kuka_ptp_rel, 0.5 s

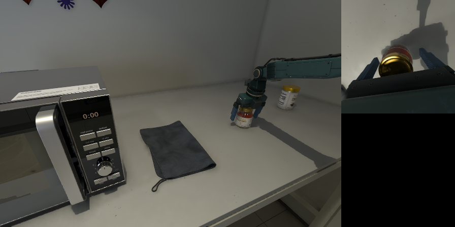R joints 11 38 73 0 58 0, 585 -116 45, 20 -4 -98, -19 -98 0, 110. Camera 104 464 406, 82 -35 -46, -39 -92 0

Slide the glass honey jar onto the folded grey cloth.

PTP_REL {A1 0.01, A2 0.15, A3 -0.25, A4 -0.01, A5 0.11, A6 0.00}
GRIP(69.9)
